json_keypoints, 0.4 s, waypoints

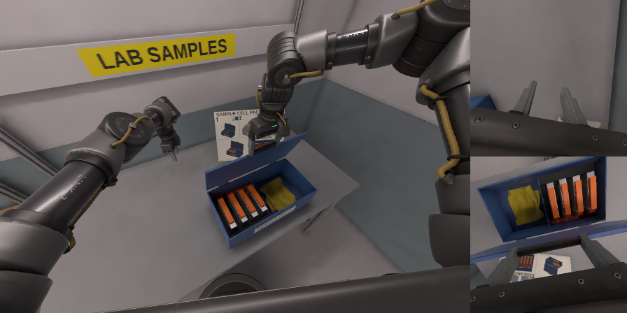R 524 -153 1163, 2 1 -100, -38 93 0, 100. L 701 237 973, 0 0 -100, 100 -2 0, 42. Base. Head -6 47. Camera 130 -9 1547, 68 -7 -73, -10 -100 0
{"right": {"points": [522.2, -153.4, 1283.1, 546.8, -208.1, 1163.1, 501.8, -96.9, 1163.1]}, "left": {"points": [701.0, 237.4, 1093.1, 731.5, 236.7, 973.0, 669.9, 238.0, 973.1]}, "base": [0.0, 0.0, 0.000], "head": [-0.099, 0.819]}

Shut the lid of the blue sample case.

{"right": {"points": [449.9, -181.6, 1239.5, 469.3, -229.7, 1119.5, 430.1, -133.5, 1119.5]}, "left": {"points": [701.0, 238.4, 1093.0, 731.6, 237.6, 973.0, 670.0, 239.0, 973.1]}}
